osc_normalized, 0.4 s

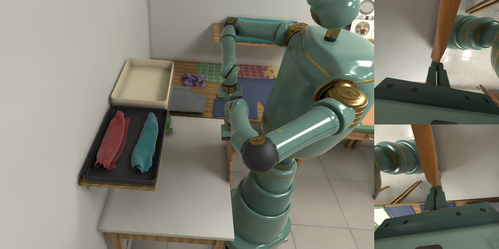R 283 -121 244, -15 5 -99, 99 2 -15, 4. L 279 125 245, -15 -5 -99, -99 1 15, 5. Base. Camera 484 854 1028, 0 -74 -68, -100 -5 5

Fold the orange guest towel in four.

[0.313, -0.003, -0.016, 0.023, -0.125, -0.015, 0.92, 0.300, 0.005, -0.016, -0.010, -0.132, 0.013, 0.92, 0.000, 0.000, 0.000]
